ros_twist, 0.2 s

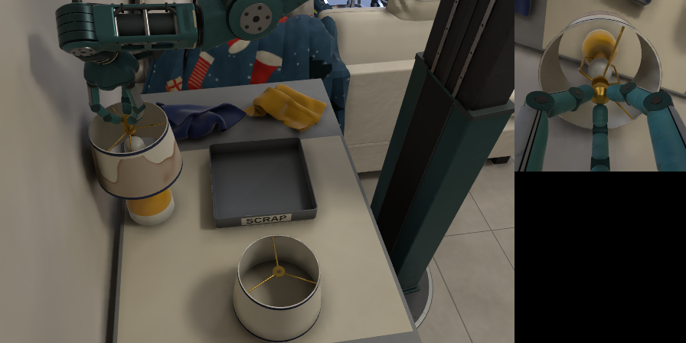R 615 -61 310, 1 1 -100, 32 95 1, 18, tips 0 -17 152, 15 9 152, -14 8 152. Base. Camera 544 673 921, -18 -64 -75, -96 27 0

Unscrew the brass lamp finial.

twist: {linear: {x: -0.003, y: 0.001, z: 0.003}, angular: {x: 0.02, y: 0.01, z: 2.02}}
gripper: {position: 0.017}
thumb: {thumb_x: 0.000, thumb_y: 0.000, thumb_z: 0.000}
index: {index_x: 0.000, index_y: 0.000, index_z: 0.000}
middle: {middle_x: 0.000, middle_y: 0.000, middle_z: 0.000}
cmd_vel: {linear: {x: 0.000, y: 0.000}, angular: {z: 0.00}}
